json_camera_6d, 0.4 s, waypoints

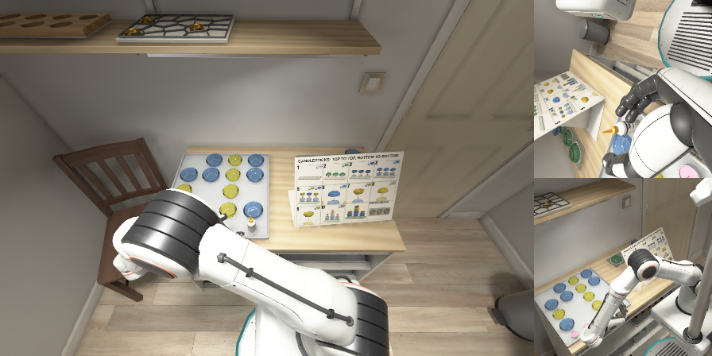R -128 175 755, 58 -60 56, 59 77 22, 65, tips 21 24 177, 34 110 178, 9 110 178, -14 57 94, -30 56 85. Base. Head 0 50. Camera 828, 0 -64 -77
{"arm": {"position": [-0.128, 0.175, 0.755], "rotation": [0.564, -0.204, -0.801, 0.593, 0.774, 0.220], "gripper": 0.065, "thumb": [0.021, 0.024, 0.177], "index": [0.034, 0.110, 0.178], "middle": [0.009, 0.110, 0.178], "ring": [-0.014, 0.057, 0.094], "little": [-0.030, 0.056, 0.085]}, "base": [0.000, 0.000, 0.000], "head": [-0.001, 0.881]}

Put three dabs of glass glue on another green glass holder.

{"arm": {"position": [-0.106, 0.189, 0.767], "rotation": [0.415, -0.561, -0.716, 0.837, 0.544, 0.059], "gripper": 0.065, "thumb": [0.021, 0.024, 0.177], "index": [0.034, 0.109, 0.178], "middle": [0.009, 0.110, 0.178], "ring": [-0.014, 0.057, 0.094], "little": [-0.030, 0.056, 0.085]}, "base": [0.000, 0.000, 0.000], "head": [-0.002, 0.881]}
